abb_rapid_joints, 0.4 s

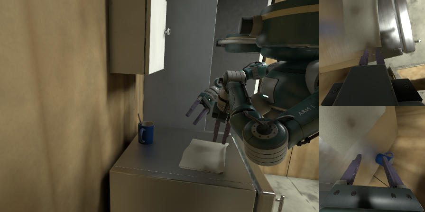R joints 70 90 -91 111 111 -31 51, 362 -277 124, 52 48 -71, 54 46 70, 59. L joints 55 25 -56 125 70 -100 -16, 263 12 143, 3 -34 -94, -98 17 -10, 20. Torso joints 603. Camera 369 720 422, 15 -96 -24, -98 -17 4
T_ROB_R: MoveAbsJ [69.7,90.4,-90.9,111.0,111.4,-30.6,51.0], vmax, fine, tool0;
T_ROB_R: g_MoveTo 59.1;
T_ROB_L: MoveAbsJ [54.6,25.4,-56.4,124.9,70.4,-100.0,-16.3], vmax, fine, tool0;
T_ROB_L: g_MoveTo 19.6;
Set_torso [603.0];

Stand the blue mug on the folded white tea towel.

T_ROB_R: MoveAbsJ [68.7,82.6,-90.9,104.4,108.2,-23.5,85.4], vmax, fine, tool0;
T_ROB_R: g_MoveTo 64.9;
T_ROB_L: MoveAbsJ [54.6,25.4,-56.4,124.8,70.4,-100.0,-16.4], vmax, fine, tool0;
